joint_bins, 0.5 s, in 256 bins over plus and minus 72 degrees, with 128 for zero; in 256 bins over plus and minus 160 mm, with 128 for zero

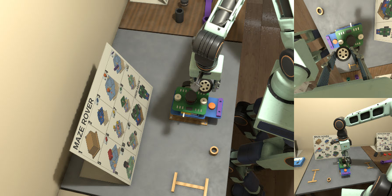R joints 44 42 104 129 -47 81 -19, 300 136 185, 3 -19 -98, 98 21 -1, 54. Torso joints 310. Base. Camera 148 757 1140, 28 -44 -85, -90 -42 -8

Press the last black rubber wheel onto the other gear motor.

61 121 79 103 128 141 141 79 128 128 128 128
